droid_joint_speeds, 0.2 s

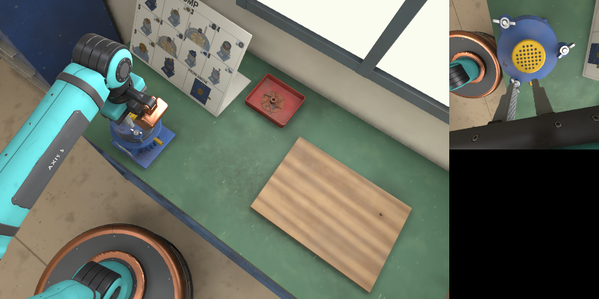R joints 8 -13 103 0 90 96, 514 -65 228, 0 0 -100, 97 -25 0, 26. Camera 226 -367 922, 36 8 -93, 27 -96 2

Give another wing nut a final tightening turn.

[-0.05, 0.12, -0.12, 0.00, 0.00, -1.08, 0.72]
